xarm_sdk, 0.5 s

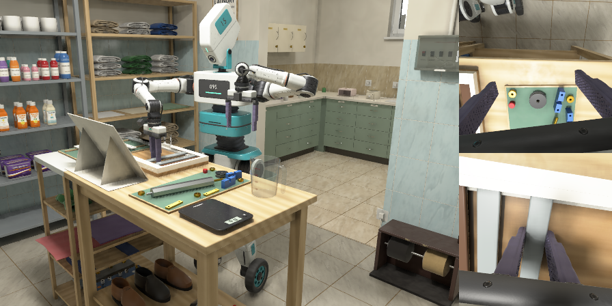R 498 -87 38, 0 0 -100, -19 -98 0, 32. L 316 288 215, 0 0 -100, 0 100 0, 128. Base. Camera 1796 1251 572, -79 -55 -26, -57 82 1
right.set_servo_cartesian([497.9, -87.1, 38.0, 179.9, 0.2, -11.0])
right.set_gripper_position(212)
left.set_servo_cartesian([315.8, 288.0, 215.1, 179.9, 0.0, -180.0])
left.set_gripper_position(850)
base.move(0.0, 0.0, 0.0)

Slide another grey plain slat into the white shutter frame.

right.set_servo_cartesian([506.1, -44.4, 38.0, 180.3, -0.1, -11.0])
right.set_gripper_position(147)
left.set_servo_cartesian([315.8, 287.9, 215.2, 180.0, 0.0, -180.0])
